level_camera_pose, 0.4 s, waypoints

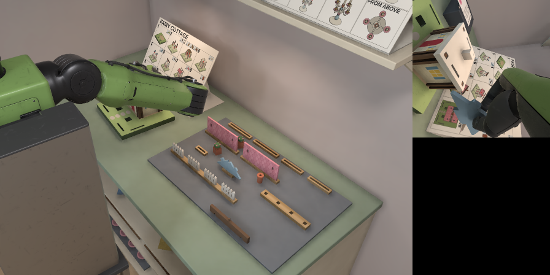R -161 844 1307, 65 70 30, -37 -6 93, 0, tips 15 38 124, 16 54 125, 6 45 63, -11 43 56. Base. Camera 1859, 1 64 77, 100 -1 0
R460711577565570530463494593000t500500500i500500500m500500500r500500500 B500500500

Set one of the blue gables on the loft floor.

R453707579560568542449492585000t501513496i502488496
